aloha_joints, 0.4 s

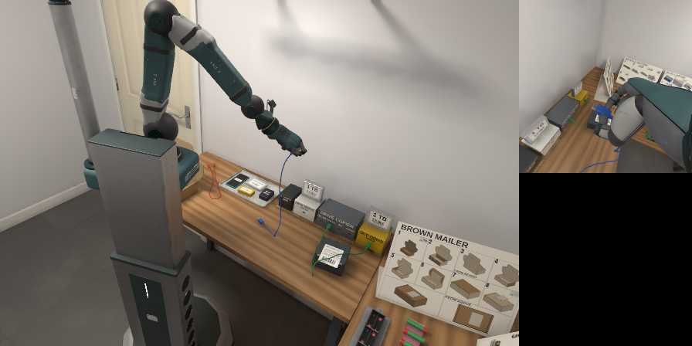R joints 77 0 138 -3 43, 199 -439 454, 45 -15 -88, -33 -94 -1, 5, tips 18 33 106, 18 61 107, 6 45 63. Torso joints 868. Base. Camera -805 -560 1005, 82 20 -54, 27 -96 6
[1.339, 0.008, 2.401, -0.047, 0.745, 0.05, 0.018, 0.033, 0.106, 0.018, 0.061, 0.107, 0.006, 0.045, 0.063, 0.868, 0.000, 0.000, 0.000]

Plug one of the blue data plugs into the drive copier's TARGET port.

[1.442, 0.277, 2.394, -0.312, 0.738, 0.00, 0.019, 0.043, 0.101, 0.020, 0.052, 0.102, 0.006, 0.046, 0.063, 0.868, 0.000, 0.000, 0.000]
